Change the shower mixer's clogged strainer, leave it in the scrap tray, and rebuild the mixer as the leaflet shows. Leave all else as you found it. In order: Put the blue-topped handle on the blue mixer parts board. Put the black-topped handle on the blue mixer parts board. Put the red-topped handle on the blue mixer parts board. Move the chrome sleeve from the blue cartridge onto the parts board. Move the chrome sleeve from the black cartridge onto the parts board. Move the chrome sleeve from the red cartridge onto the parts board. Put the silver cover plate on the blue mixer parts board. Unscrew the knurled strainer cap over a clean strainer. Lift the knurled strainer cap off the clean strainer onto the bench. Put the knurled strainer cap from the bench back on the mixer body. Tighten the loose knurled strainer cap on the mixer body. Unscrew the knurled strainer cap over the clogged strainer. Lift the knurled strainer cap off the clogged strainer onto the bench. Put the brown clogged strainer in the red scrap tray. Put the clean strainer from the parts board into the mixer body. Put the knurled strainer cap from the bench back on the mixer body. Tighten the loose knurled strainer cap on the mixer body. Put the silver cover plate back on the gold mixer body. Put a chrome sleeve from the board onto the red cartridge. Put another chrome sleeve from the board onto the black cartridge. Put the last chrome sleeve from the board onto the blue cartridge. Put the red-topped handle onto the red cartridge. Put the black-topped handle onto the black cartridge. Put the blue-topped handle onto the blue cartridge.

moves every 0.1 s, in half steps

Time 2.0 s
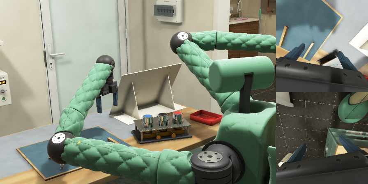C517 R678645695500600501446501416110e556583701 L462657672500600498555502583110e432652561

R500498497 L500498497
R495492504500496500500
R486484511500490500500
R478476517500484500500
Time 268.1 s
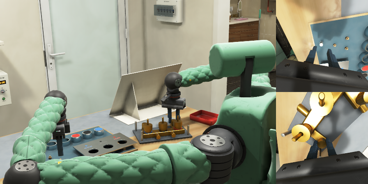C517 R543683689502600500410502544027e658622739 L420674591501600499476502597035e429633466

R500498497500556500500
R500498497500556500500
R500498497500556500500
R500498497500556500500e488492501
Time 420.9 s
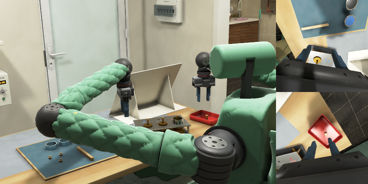C517 R585666718499600499598501521040e704646718 L480659658502600499477502597069e429620545

L405500477
L405504477
L406506479e491510462
L405508477
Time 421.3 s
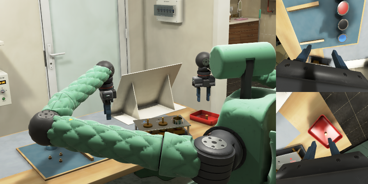C517 R585666718499600499598501521040e704647718 L460660654502600499477502597069e426622535

L407506478
L406510476
L405512477
L406512476
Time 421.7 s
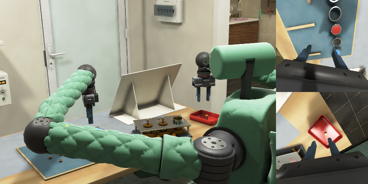C517 R585666718499600499598501521040e704647718 L440663650502600499477502597069e424625526

L413512479
L414510480e496508485
L415508482
L418506482
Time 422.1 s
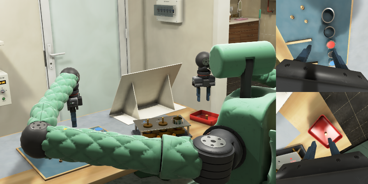C517 R585666718499600499598501521040e705646718 L422665646502600499477502597069e423627521

L419512479
L421510480
L426510479
L434518480
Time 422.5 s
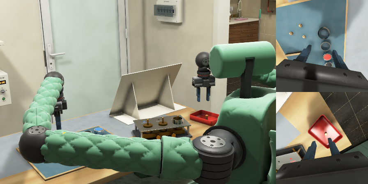C517 R585666718499600499598501521040e705646718 L406668642502600499477502597069e423629518

L445528484
L459540486e499518506
L471546489
L485550494
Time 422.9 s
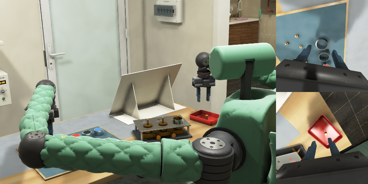C517 R585666718499600499598501521040e705647718 L398677640502600499477502597069e422633516

L496548498
L500546497
L500538497
L500532497
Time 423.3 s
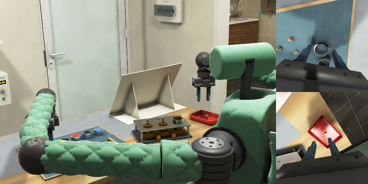C517 R585666718499600499598501521040e705647718 L398687640502600499477502597069e422638516

L503524498e500510510
L503514498
hold
hold
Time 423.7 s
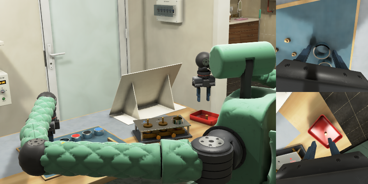C517 R585666718499600499598501521040e705647718 L398690640502600499477502597069e422639515

L499496498500500500460
L499496498500500500460
L500496497500500500460
L502498496500500500490
L500498497500500500490
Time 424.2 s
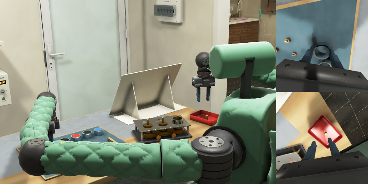C517 R585666718499600499598501521040e705647718 L398690640502600498477502597050e422639516

L500498497500500500490
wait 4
L502486499
L502474499
L502460499
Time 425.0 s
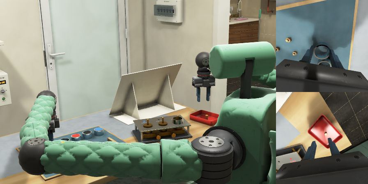C517 R585666718499600499598501521040e705647718 L398688640502600498477502597050e422638516

L502456496
L506450498
L513448500
L525448503
